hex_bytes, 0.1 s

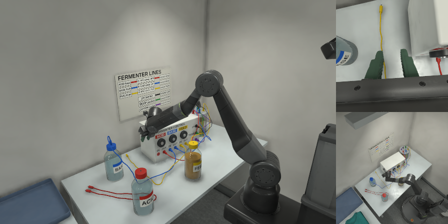R -154 564 1109, -33 84 44, 81 1 58, 30. Base. Camera 1537, -1 33 94, 100 3 0

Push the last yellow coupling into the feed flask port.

8657938FD7D7858807BA4800800800
